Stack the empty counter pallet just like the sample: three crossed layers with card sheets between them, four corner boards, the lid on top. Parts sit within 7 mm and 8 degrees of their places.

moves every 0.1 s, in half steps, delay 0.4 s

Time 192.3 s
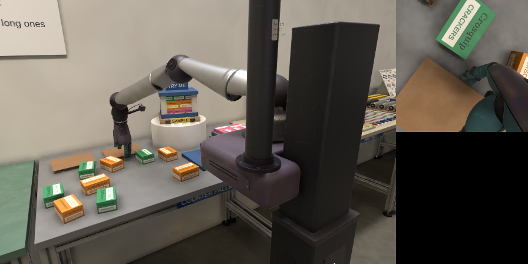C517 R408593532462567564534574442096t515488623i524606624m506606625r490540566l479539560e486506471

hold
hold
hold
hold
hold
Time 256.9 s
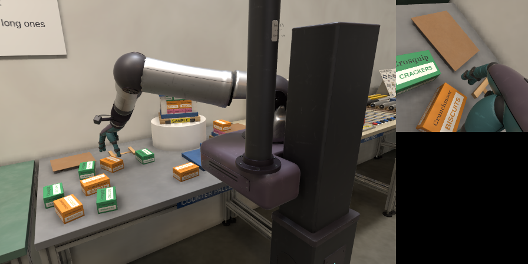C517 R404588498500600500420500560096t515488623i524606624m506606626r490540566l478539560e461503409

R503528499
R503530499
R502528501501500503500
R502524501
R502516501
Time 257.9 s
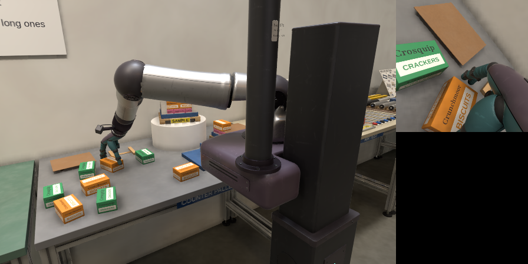C517 R404598498499600500420500560096t515488623i524606624m506606626r490540566l478539560e460508411

hold
Rt500508501i500494501m500495500
Rt500509501i500492501
Rt500508501i500493501
Rt500506500i500495500m500496500
Rt500501500i500495500m500496500
Ri500501500m500496500
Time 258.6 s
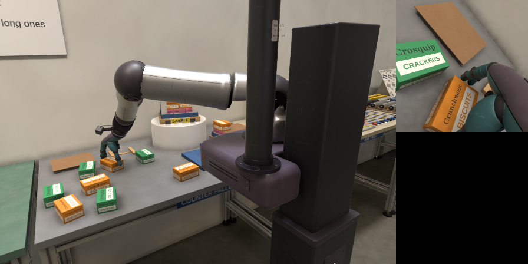C517 R404598498499600500420499560092t515495624i523600625m506602626r490540566l478539560e460508411

Rm500495500
hold
Rt500503501i500499500m501500500
Rt500508501i500497500m500499500r500500499l501500499
Rt500513501i500495501m500496500r500500497l501500497
Rt500514501i500494501m500494500
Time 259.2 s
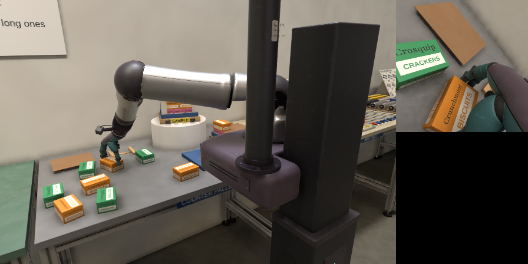C517 R404598498499600500420499560086t515497624i523597625m506597625r490540566l478539559e460508411

Rt500512501m500493500r500500497l501500497
Ri500493501r500500497
Rm500493500r500500497l500500498
Rr500500497l500500498
hold
R503496499r500501497l500501498
R503490499
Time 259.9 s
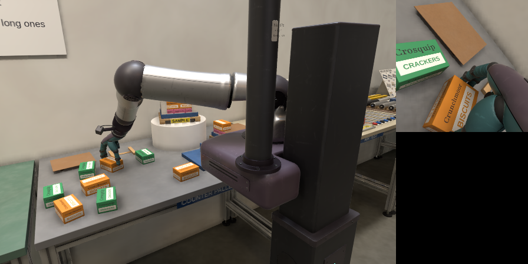C517 R404598498499600500420499560082t515500625i524597626m506597625r490540562l479539555e460508411

R503480499
R503468499r500501499l500501499
R504452500e503482488
R504432500
R516418498r499501499l500501499
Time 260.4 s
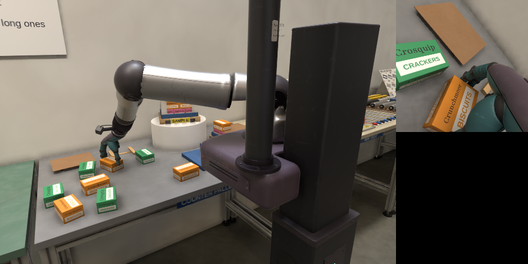C517 R404597498499600500420499560082t515499625i524596626m506597625r490541558l479540552e460507411

R536408497
R561410499
R587422498500502500500
R604442499501504498500e521438474
R617460497
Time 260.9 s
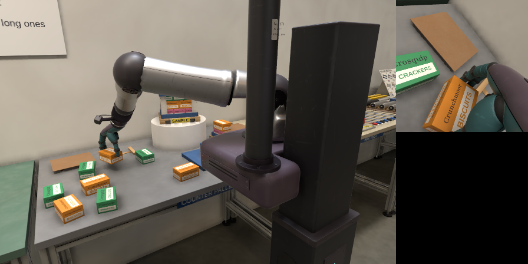C517 R406585498499600500420499560082t515499625i524596626m506597625r490542556l478542551e461500408

R622472497498506499500
R626480497498506499500e520458488
R628482497498506499500
R628480497500506500500
R627478499500508500500e518464499
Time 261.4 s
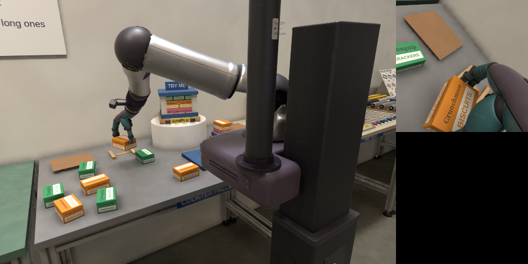C517 R425573497500600501422499562082t515499625i524596626m506597625r490542556l478542551e466487403

R630480505500508500500
R630482513500508500500
R627484523500508500500e507480535
R623484532498510499500
R621486538499510497500
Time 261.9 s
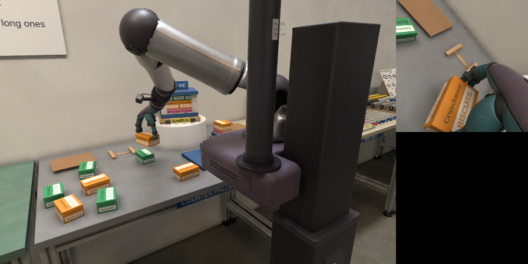C517 R451569497499600501425499566082t515499625i524596626m506596625r490542556l478542551e470479403

R620486544498510499500e507492569
R620488550500510500500t501511501i499494501r500501499
R620490555500510500500
R619490558500510500500e511500595
R616490559500510500500
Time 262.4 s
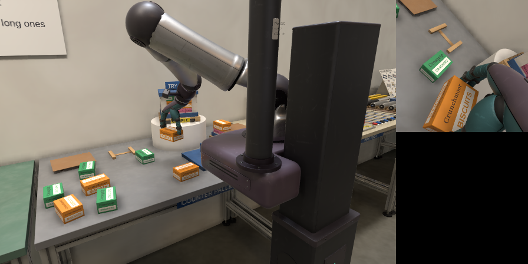C517 R478566504500600500430500571082t515499625i524596626m506596625r490542556l478542551e472475412

R613488562500510500500
R612488564500510500500e527508604
R614488565500510500500
R614490565501508498500
R612490564500508500500e543514601
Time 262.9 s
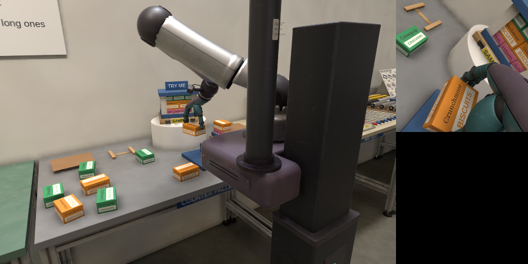C517 R499565514499600500434499575082t516499625i523596626m506596625r490543556l478542551e475475431

R609490567500508500500
R604490574500510500500
R596492584502510501500
R585494594502510501500e556530591
R572494604502508501500
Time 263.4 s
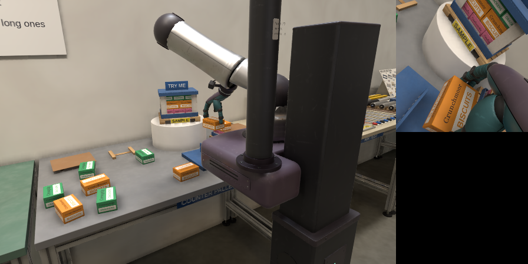C517 R521563527500600500439500579082t516499625i523596626m506596625r490543556l478542551e483477452

R559494612501508498500
R546496617500508500500
R532498618500508500500
R524498622502508501500
R520498622e558552560
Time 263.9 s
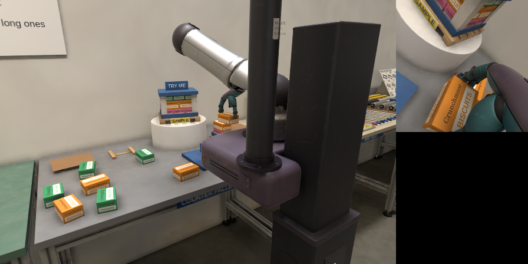C517 R538562547500600500444500583082t516499625i523596626m506596625r490543556l478542551e495482470

R517504619503506499500
R515512614502506501500
R511526595
R508544566
R503558536
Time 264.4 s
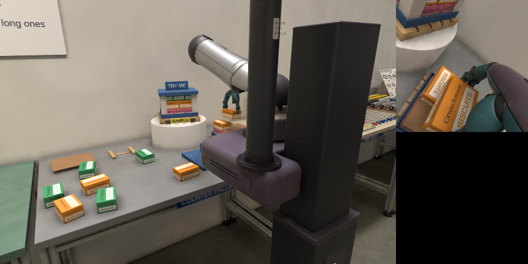C517 R544562571500600500448500585082t516499625i523596626m506596625r490543556l478542551e507491483

R500560515
R500550504
R500536500
R501524498
hold
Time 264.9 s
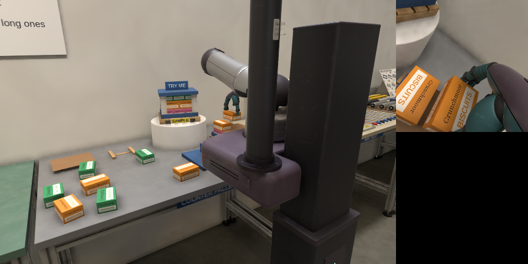C517 R545571584500600500449500586082t516499625i523596626m506596625r490543556l478542551e516501490

Rt499511501i501495501m499494500
hold
hold
hold
hold
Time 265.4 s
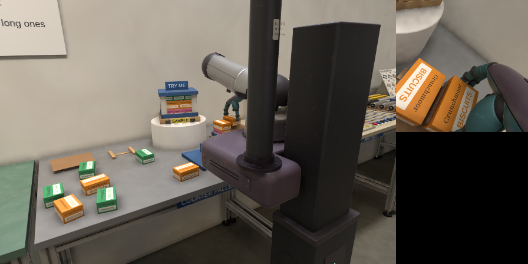C517 R545576585499600500450500586082t516499625i524596626m506596625r490543556l478542551e516504491

R499498497
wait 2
R498502495
R498506495499500502500
R498508495
R498510495499502504500
R498510495
R496510494t501511501i499495501
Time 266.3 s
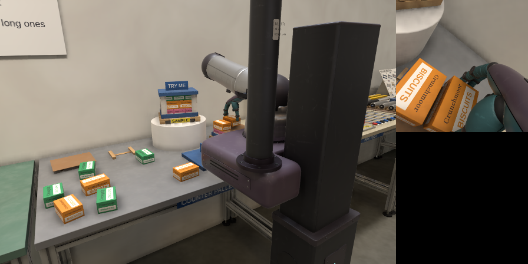C517 R545576584499600500449499586082t515499625i524596626m506596625r490543556l478542551e516504490

R496510494
R496508494
hold
R499502497
hold
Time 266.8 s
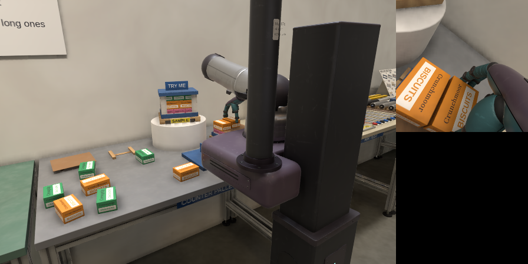C517 R544579584498600500450499587082t515499625i523596626m506596625r490543556l478542551e516504491

hold
hold
Rt500508500i500496500m500495500
Rt500503500i500499500m500498500
Rt500499500i500501500m500501500
Rt500497500i500500501m500504500
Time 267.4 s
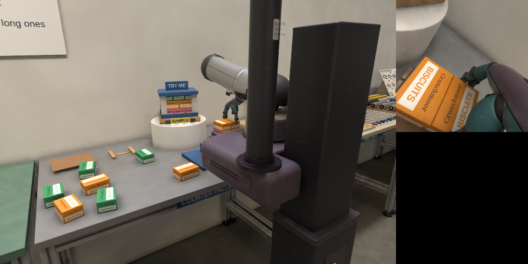C517 R544580584498600500450499587082t515499625i523596626m505596625r490543556l478542551e515505491

Rt500495500i500505500m500505500
Rt500490499i500507499m500509500r500499504l501498503
Rt500492499i500506498l500499503
Rt500496499i500503499m501504500r500498507l500499504
Ri500502499l500499502
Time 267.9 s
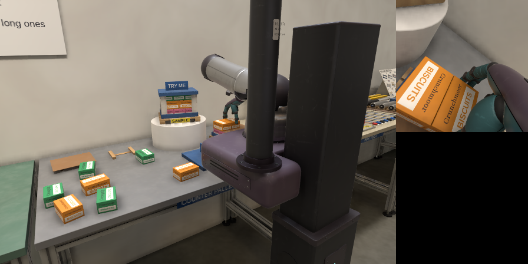C517 R544580584498600500450499587089t515495624i523599626m506600625r490543556l478542551e515505491

Rr500500504l501498504
Rr500500502
Rr500500502l501499504
Rl500500502
Rr500500501
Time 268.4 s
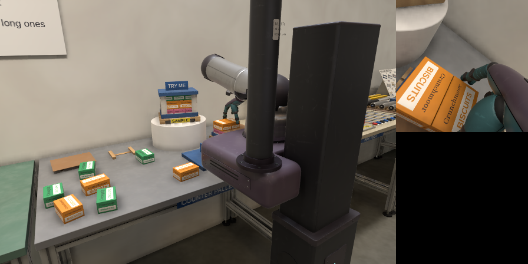C517 R544580584498600500450499587096t515488623i523602625m506606626r490540563l478540556e515505491

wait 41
Re516476502
R501500496e530456501
Re542440502
R501498496500500500500e548440500
R501496498i501504499e552444499
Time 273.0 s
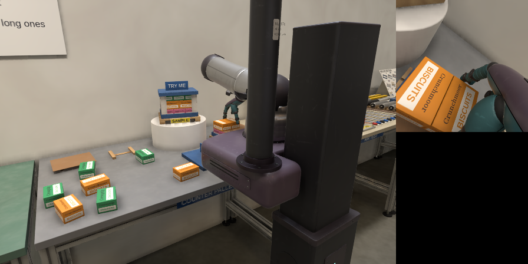C517 R544580584498600499450499587096t515488623i523602626m506606626r490540566l478539559e516504491

Ri501505498e554448500
Re556452499
Ri500501500e556456499
R498492499e546468497
R498486499
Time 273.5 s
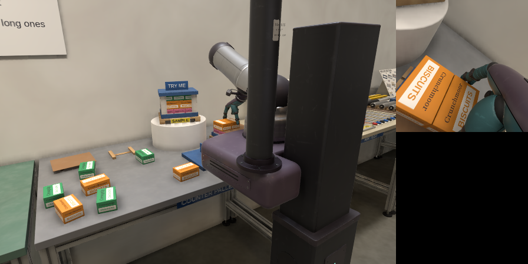C517 R544580583498600499450500587096t515488623i524605624m506606626r490540566l478539559e525492490

R498476499
R499468497
R500454494
R501442487
R497438464
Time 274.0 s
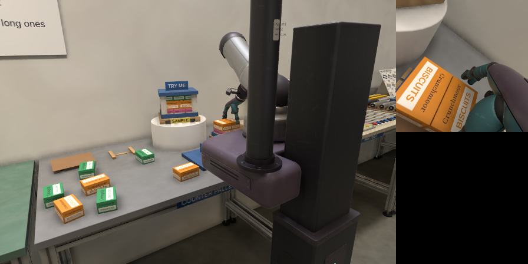C517 R544579584498600499450499587096t515488623i524606624m506606626r490540566l478539559e533486489

R494440435
R489452405500498500500
R488464385
R485478376
R487486372498496499500
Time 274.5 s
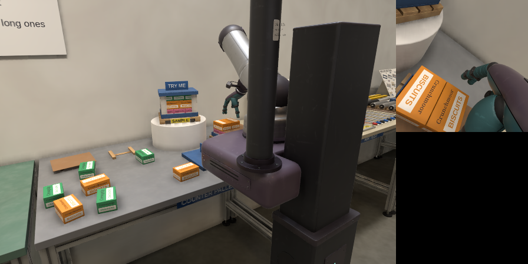C517 R544568580498600500450499587096t515488623i524606624m506606626r490540566l478539559e531477485

R483492370
R478496373498496499500
R466498376
R451502381500496500500
R435504388500496500500e498448430
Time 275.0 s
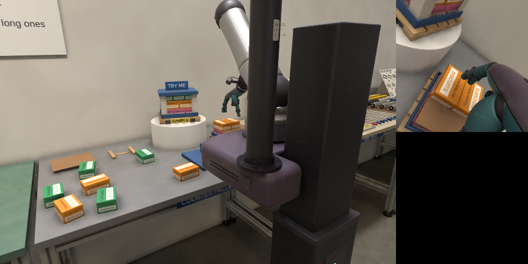C517 R540563556498600500449499586096t515488623i524606624m506606626r490540566l478539559e527460470

R423506396498494499500
R414504403
R407506409498494499500
R406506413
R403506414500494500500
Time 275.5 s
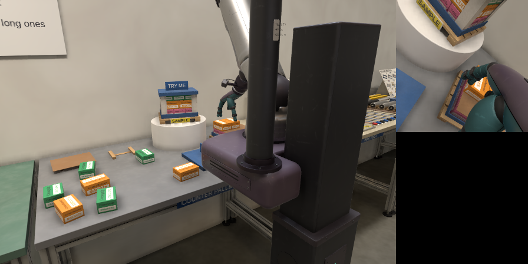C517 R530564533498600500447499585096t515488623i524606624m506606626r490540566l478539559e526448456

R405506415
R405504415500494500500
R405504415
R405504415500494500500
R405504415
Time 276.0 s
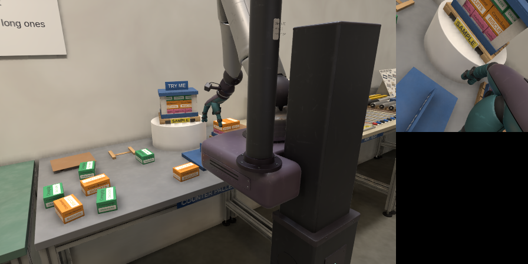C517 R510565516498600500444499583096t515488623i524606624m506606626r490540566l478539559e524442444

R405504415500494500500
R405504415
R405502415500494500500
R405502415
R407502415500494500500
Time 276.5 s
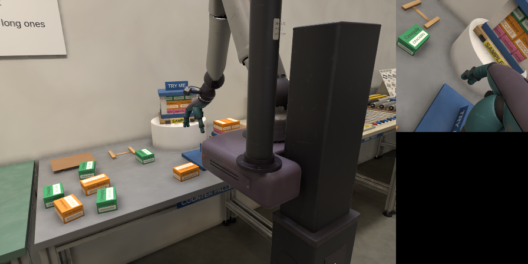C517 R490566499499600500441499581096t515488623i524606624m506606626r490540566l478539559e520440433

R405502415500494500500
R405504415500494500500
R405506415
R406508413500496500500
R408510413500496500500
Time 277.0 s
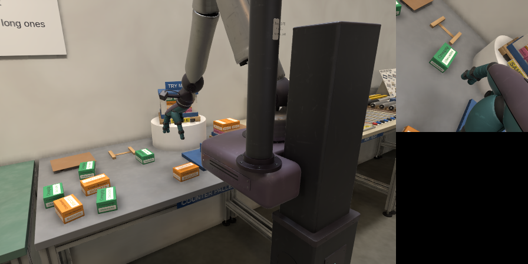C517 R471567483499600500438500579096t515488623i524606624m506606626r490540566l478539559e511441421

R408510412500494500500
R409510410
R410512408500494500500
R410514408
R409514410500496500500
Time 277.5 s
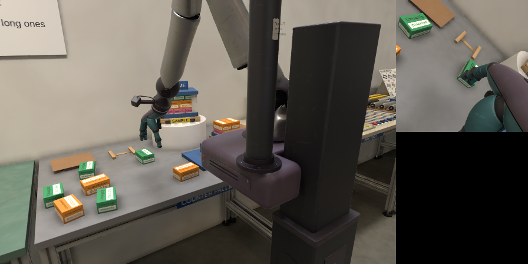C517 R451568466499600500436500577096t515488623i524606624m506606626r490540566l478539559e502445406

R408512412500496500500e470536445
R408512412500496500500
R408512412500496500500
R407514409
R410514408499496502500
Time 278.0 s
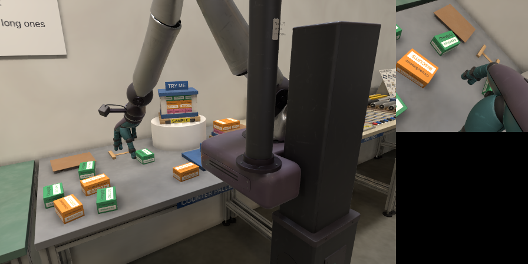C517 R432571448500600500434500575096t515488623i524606624m506606626r490540566l478539559e495452392

R412512409
R414516414500496500500
R416520419
R430534433
R448548447
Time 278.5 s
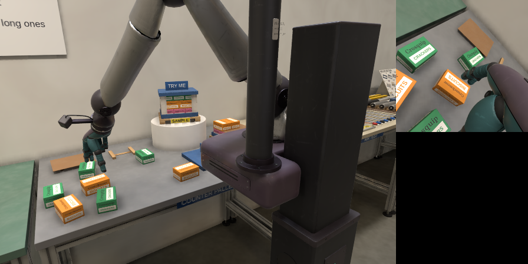C517 R412574430500600500432500573096t515488623i524606624m506606626r490540566l478539559e489460383

R468554466
R485552483
R494542493
R501532498
R500518500
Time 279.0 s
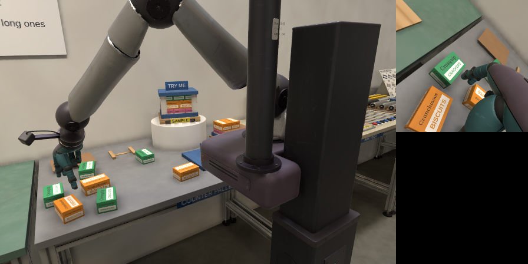C517 R398582417501600500431501572096t515488623i524606624m506606626r490540566l478539559e482471377

R502508501
hold
hold
hold
hold
